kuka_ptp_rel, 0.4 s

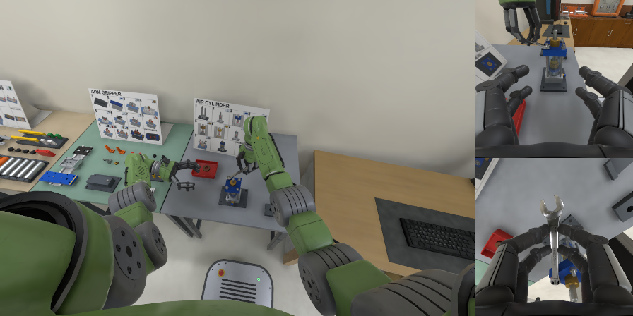R joints -23 23 40 35 144 125 -65, 554 36 142, -10 10 -99, -71 -71 0, 8, tips 18 -11 146, 18 13 146, -18 12 146, -18 -11 145. L joints 39 18 38 13 134 -164 41, 461 259 159, 0 -97 -26, -100 0 0, 72, tips 18 44 147, 18 -44 147, -18 -43 147, -18 44 146. Torso joints 825. Base. Camera 107 13 842, 58 8 -81, 14 -99 0

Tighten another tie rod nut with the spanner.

R: PTP_REL {A1 -0.85, A2 -1.33, A3 1.45, A4 0.99, A5 -1.93, A6 0.23, A7 0.42}
R: GRIP(0.0)
L: GRIP(71.9)
